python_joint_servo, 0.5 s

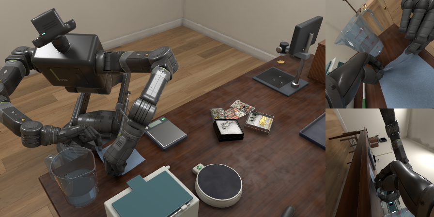R joints 119 -5 -91 52 -13 45 60, 614 278 27, 23 77 -60, -64 58 50, 0, tips 13 41 125, 23 47 124, 2 48 126, -10 43 56, -22 42 51. L joints -25 127 47 70 137 -56 -40, 694 366 13, 1 -1 -100, -75 66 -1, 0, tips 16 -44 121, 23 -56 124, 6 -55 123, -10 -43 56, -22 -42 51. Torso joints 24. Camera 1295 601 750, -78 -11 -61, -12 99 -1
right.servo_j([2.072, -0.091, -1.591, 0.914, -0.220, 0.789, 1.051])
right.gripper.move(0.000)
right.move_thumb(0.013, 0.041, 0.125)
right.move_index(0.023, 0.047, 0.124)
right.move_middle(0.002, 0.048, 0.126)
right.move_ring(-0.010, 0.043, 0.056)
right.move_little(-0.022, 0.042, 0.051)
left.servo_j([-0.436, 2.225, 0.824, 1.226, 2.399, -0.973, -0.703])
left.gripper.move(0.000)
left.move_thumb(0.016, -0.044, 0.121)
left.move_index(0.023, -0.056, 0.124)
left.move_middle(0.006, -0.055, 0.123)
left.move_ring(-0.010, -0.043, 0.056)
left.move_little(-0.022, -0.042, 0.051)
torso.move(0.024)

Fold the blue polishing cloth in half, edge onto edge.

right.servo_j([2.124, -0.088, -1.611, 0.935, -0.234, 0.769, 1.089])
right.move_thumb(0.017, 0.060, 0.118)
right.move_index(0.021, 0.040, 0.122)
right.move_middle(0.005, 0.039, 0.121)
right.move_ring(-0.011, 0.042, 0.056)
left.servo_j([-0.421, 2.229, 0.824, 1.218, 2.396, -1.000, -0.701])
left.move_thumb(0.017, -0.056, 0.117)
left.move_index(0.022, -0.049, 0.122)
left.move_middle(0.005, -0.050, 0.121)
left.move_little(-0.021, -0.042, 0.051)
